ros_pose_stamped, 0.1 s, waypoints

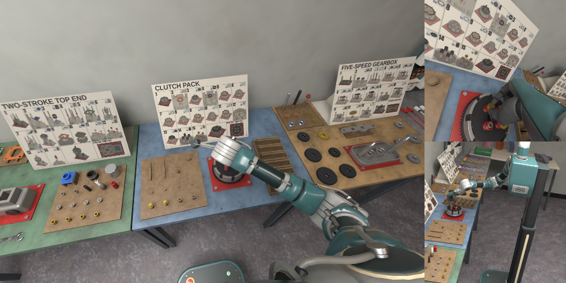R 505 -143 903, 1 1 -100, 90 -43 1, 1, tips 14 35 124, 16 58 125, 7 45 63, -10 42 56, -22 42 51. Base. Head -11 53. Camera 125 -18 1528, 59 -11 -80, -19 -98 0
pose: {position: {x: 0.5054, y: -0.1428, z: 0.9033}, orientation: {x: -0.845, y: -0.535, z: -0.006, w: 0.001}}
gripper: {position: 0.0009}
thumb: {thumb_x: 0.0142, thumb_y: 0.0353, thumb_z: 0.1245}
index: {index_x: 0.0159, index_y: 0.0577, index_z: 0.1250}
middle: {middle_x: 0.0068, middle_y: 0.0448, middle_z: 0.0629}
ring: {ring_x: -0.0104, ring_y: 0.0423, ring_z: 0.0559}
little: {little_x: -0.0221, little_y: 0.0422, little_z: 0.0507}
base: {forward: 0.0000, left: 0.0000, turn_left: 0.000}
head: {pan: -0.192, tilt: 0.924}

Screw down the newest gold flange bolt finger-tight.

pose: {position: {x: 0.5050, y: -0.1420, z: 0.9030}, orientation: {x: -0.946, y: -0.323, z: -0.003, w: -0.004}}
gripper: {position: 0.0000}
thumb: {thumb_x: 0.0164, thumb_y: 0.0477, thumb_z: 0.1203}
index: {index_x: 0.0171, index_y: 0.0480, index_z: 0.1217}
middle: {middle_x: 0.0068, middle_y: 0.0448, middle_z: 0.0628}
ring: {ring_x: -0.0097, ring_y: 0.0418, ring_z: 0.0566}
little: {little_x: -0.0217, little_y: 0.0422, little_z: 0.0505}
base: {forward: 0.0002, left: 0.0002, turn_left: 0.000}
head: {pan: -0.204, tilt: 0.916}
